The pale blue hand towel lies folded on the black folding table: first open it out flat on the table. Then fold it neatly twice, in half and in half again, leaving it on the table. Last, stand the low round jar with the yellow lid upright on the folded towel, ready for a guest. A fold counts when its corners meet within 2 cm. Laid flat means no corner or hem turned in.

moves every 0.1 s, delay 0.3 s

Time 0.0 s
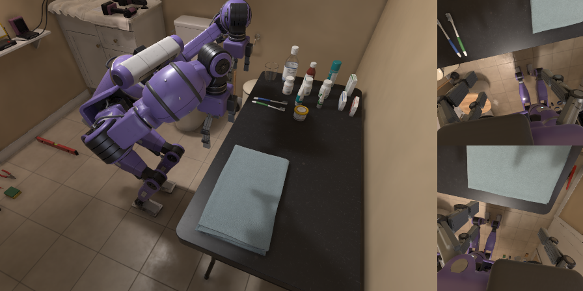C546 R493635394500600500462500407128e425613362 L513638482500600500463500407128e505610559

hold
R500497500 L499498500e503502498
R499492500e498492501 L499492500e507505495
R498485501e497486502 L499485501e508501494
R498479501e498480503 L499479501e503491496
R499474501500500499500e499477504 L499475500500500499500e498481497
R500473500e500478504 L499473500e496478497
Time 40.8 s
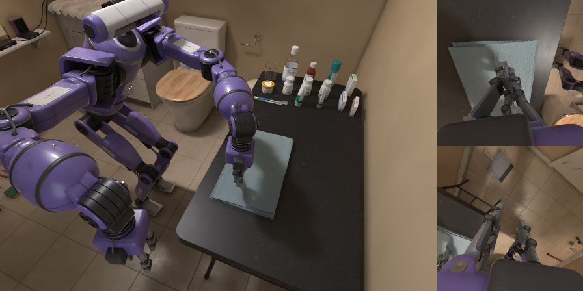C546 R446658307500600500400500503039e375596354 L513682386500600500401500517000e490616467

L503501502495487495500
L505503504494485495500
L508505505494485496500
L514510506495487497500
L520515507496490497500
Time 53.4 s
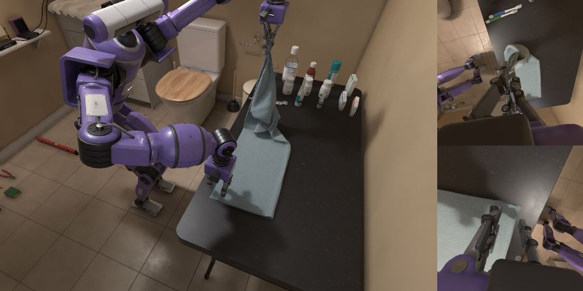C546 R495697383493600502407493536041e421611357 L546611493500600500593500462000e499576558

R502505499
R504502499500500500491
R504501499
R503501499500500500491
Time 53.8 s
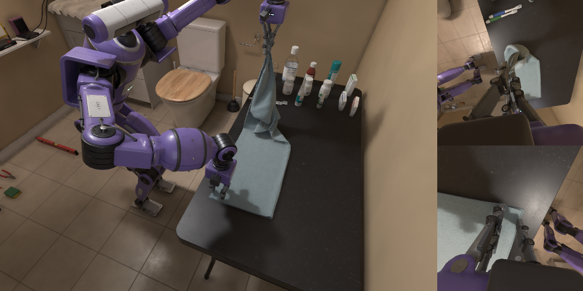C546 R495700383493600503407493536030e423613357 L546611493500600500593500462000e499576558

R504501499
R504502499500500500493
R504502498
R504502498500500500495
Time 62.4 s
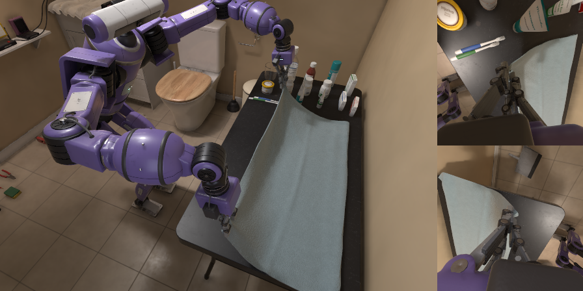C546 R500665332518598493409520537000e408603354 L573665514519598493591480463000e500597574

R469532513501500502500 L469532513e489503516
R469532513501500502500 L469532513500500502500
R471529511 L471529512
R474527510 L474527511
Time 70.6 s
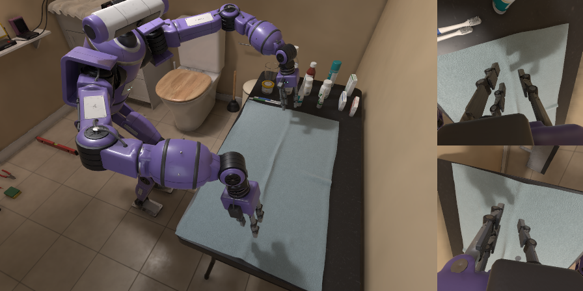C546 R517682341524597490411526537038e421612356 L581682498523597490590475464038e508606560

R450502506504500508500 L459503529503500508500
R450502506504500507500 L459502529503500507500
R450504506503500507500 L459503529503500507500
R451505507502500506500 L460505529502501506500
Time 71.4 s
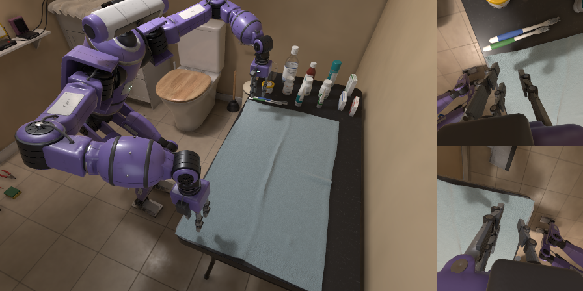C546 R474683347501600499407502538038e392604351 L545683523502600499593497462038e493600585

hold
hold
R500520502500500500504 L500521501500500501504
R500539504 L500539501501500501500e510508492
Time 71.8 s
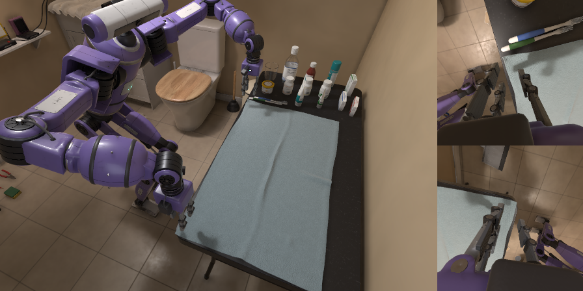C546 R463685348500600500407500538038e382601352 L537685529500600499593499463038e486599593

R501538502501499500500 L501538500e510506491
R501525500 L501524500
R498514501e503500500 L499514501
R499509501499501499493 L499509501500500499493
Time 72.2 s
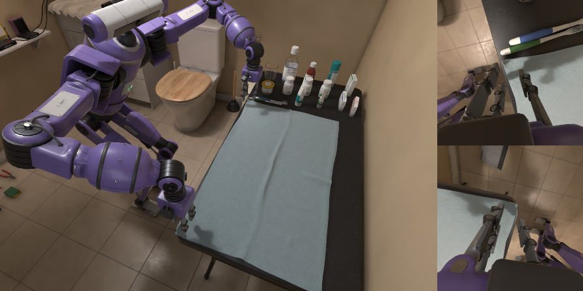C546 R464696349499600500407499538041e384604351 L537696529499600500593501463038e489602591

R503505499 L502505499
R503503499500500500486 L503502498500500500486
R503501498 L503502498
R504501498500500500480 L503502499500500501490
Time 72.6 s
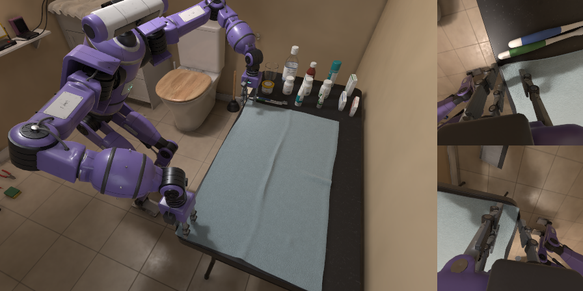C546 R464702349500600500407500538042e387606351 L537702529500600500593500463042e491603589

R504502499 L503502499500500501493
R503502499500500501493 L503502499500500500490
R503502498 L503502499
R504502498500500500494 L504502499500500500493
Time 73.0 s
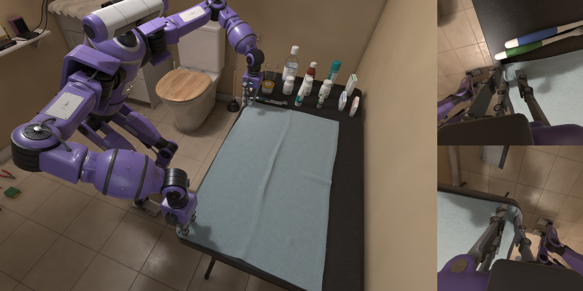C546 R465702348501600500407500538020e388606351 L539702528499600500593501463023e492604588

R504502498 L504503498
R504503499500499500495 L503503498500501501495
R504503499 L504503498500500501495
R503503498 L504504499
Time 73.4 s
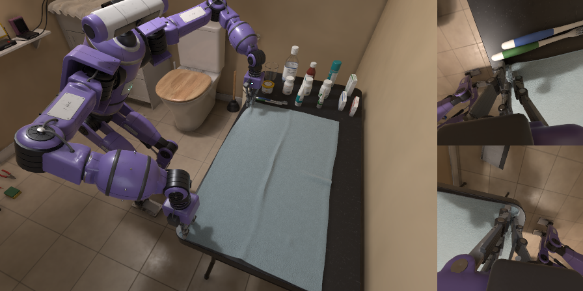C546 R467702347500600500407500538009e389607351 L541702528500600500593500463009e492604587

R502502498 L502504500501500500500
hold
R501503499
R500500499 L501501501
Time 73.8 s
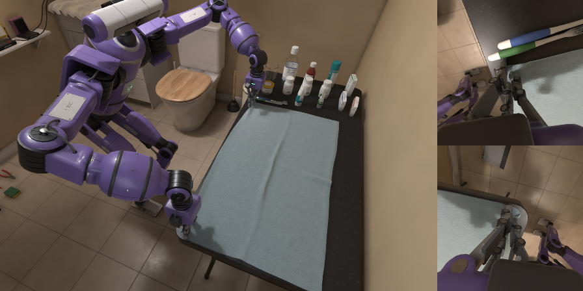C546 R468702347500600500407500537003e391608351 L542702527499600499593501463002e493605586

R497489500 L498490503
R493477501 L494478505
R490469502500501500500 L491469506
R489468502 L491468506
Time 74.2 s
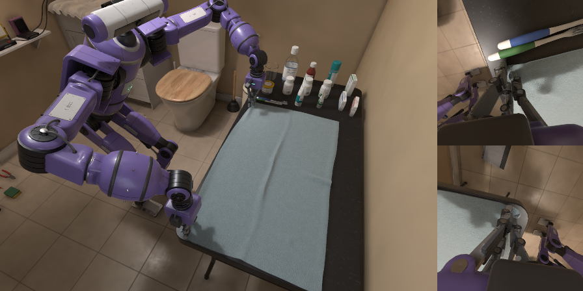C546 R468702347500600500407500537002e391608351 L542702527499600500593501462002e494605586

R491469502 L492469505
R492472501 L493472505
R495482500 L495483504
hold
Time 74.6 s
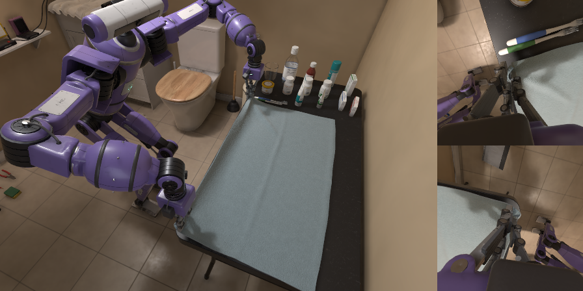C546 R464689348501600500407500538002e384603351 L538689529500600500593500462002e488601591

hold
hold
hold
R498497500 L499497501
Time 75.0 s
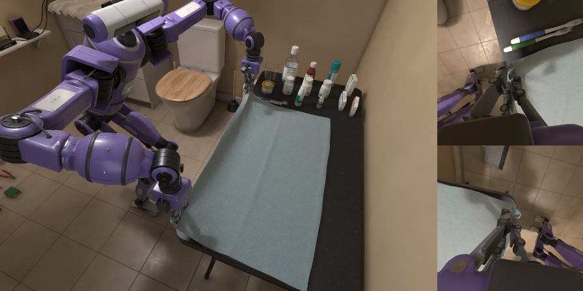C546 R462682348500600500407500538002e380600352 L536683530499600500593501462002e485599593

R494483501 L495483503
R490468503 L491468505
R487460504 L488461506
R487460504 L488460507
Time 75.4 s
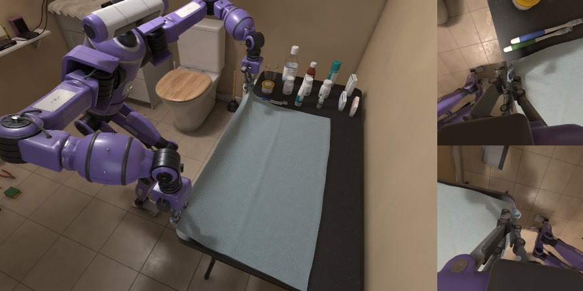C546 R462681348500600500407500538002e380600352 L536681531499600500593501462002e485599593

R488461503 L489461506
R488461503 L490461506
R488460504 L489460506
R488460503 L489460506
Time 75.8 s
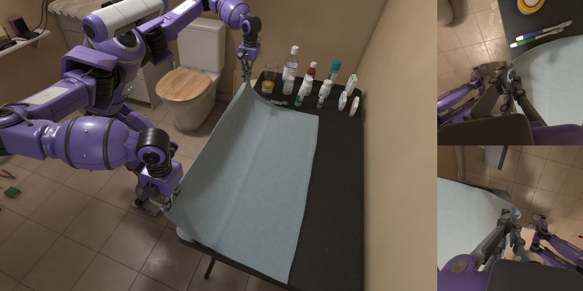C546 R457664350501600500407500538002e373596354 L531664533500600500593500462002e479596598

R489460502 L490461506
R491462501500500501500 L492462505501500500500
R495471501 L496471504
R499484498 L501484502
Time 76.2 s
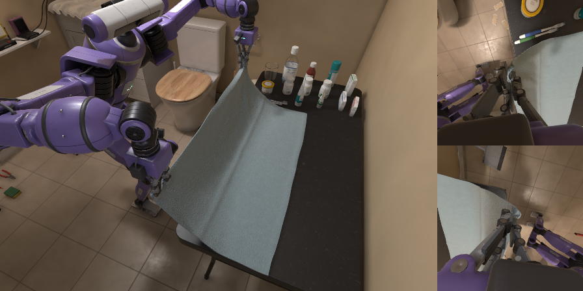C546 R452647352501600500407500538002e368593356 L526647535500600500593500462002e474594601

R507505495 L508505498500500500500
R512521494 L513521496
R509518495 L510518497
L504506500
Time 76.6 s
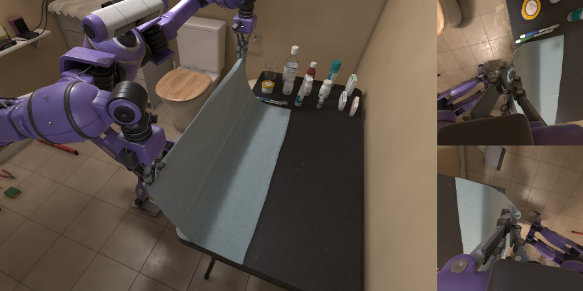C546 R450637352500600500407500538002e367592356 L525637536500600500593500462002e473593601

hold
hold
hold
hold
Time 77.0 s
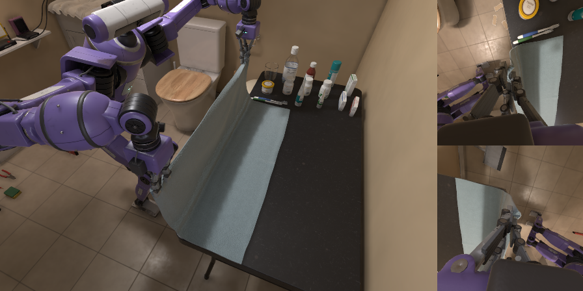C546 R453643351500600501407499537002e370593355 L528643535500600500593500462002e475593600

hold
L500500501
R499501499
R504512495 L506512498
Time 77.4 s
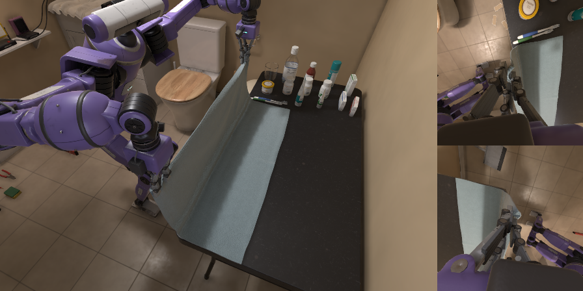C546 R453643351500600501407500537002e370593355 L528643535500600499593500462002e475593600

R510527489499500500500 L513528494
R521533485 L523534490
R530530484 L532530488
R535526483 L537526487501500499500
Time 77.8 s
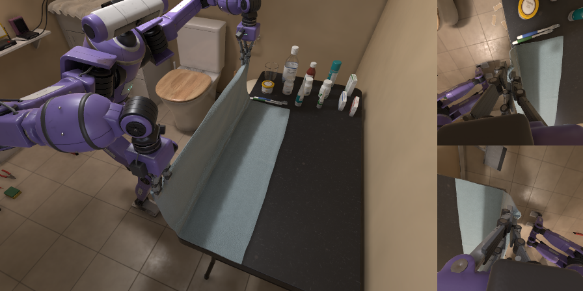C546 R454646350500600500407500537002e371594355 L529646534500600499593500462002e476593600

R537523483 L539524487
R537524483497500497500 L539524486500499497500
R535527483496500493500 L538527487499499495500e520507479
R533528484495500490500 L536529488499500494500
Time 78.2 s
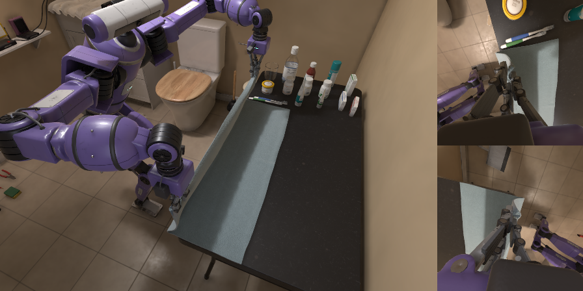C546 R468659343500600501407499537002e382598352 L543659528499600500593501462002e485596592

R533529484494500488500 L535529488498500492500
R531530484495500490500e513508500 L533530489498500493500
R529529485497501494500e520512500 L531529490
R528526486e525516502 L530528490
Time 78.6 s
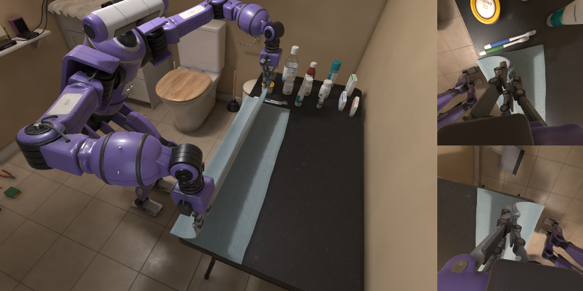C546 R484670337510599496408511537002e393605351 L559670522505600498593495463002e495600583

R526526486498500499500 L529527491
R526526487 L528527492
R523528488 L526528493
R518526490 L520526495
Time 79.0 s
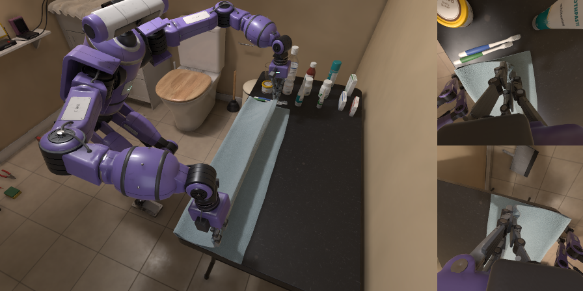C546 R497683332517598494409518537002e402611352 L572683516508600496592491462002e502606574

R511521492 L513521497
R506517494 L509517499
R504515495 L506516501
R502511496 L505511502
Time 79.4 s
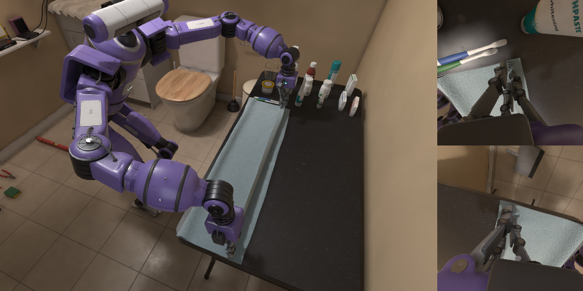C546 R506694328517598493409518537002e414619354 L582694513508600496592491462002e508614563

R500505497 L503505502
hold
L501501503
R499501497499500500513 L502501503501500499513
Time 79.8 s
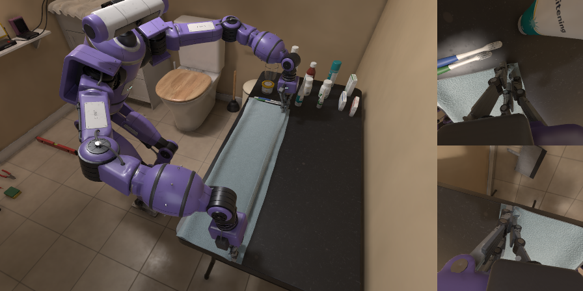C546 R508699327518598493409519537002e418622355 L584699512509600496592490462002e509618559

hold
R499500497500501500527 L501500503501499500527
R500499496 L502499502
R502499497499500500531 L502499499500500499525
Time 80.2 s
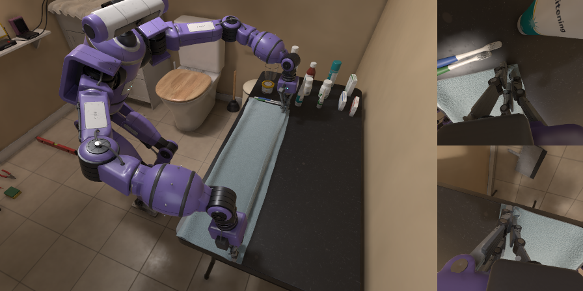C546 R508699327518598493409519536002e418622355 L584699512510599496592489462002e509618559

R504498499 L503498497e502495496
R504497499 L505498498500500500500e502496493
R505497498 L505497498e503501493
R505497498 L504497498
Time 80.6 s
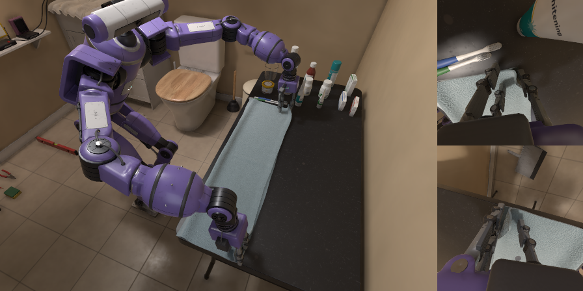C546 R509699326518598492409519537038e418622355 L585699512510599496592489463038e509618559

R504489499 L504490498
R502480499500500500506 L503480499500500500506
R501469502500498501500 L498469499501502500500
R500460506500495501500 L493461497501505500500
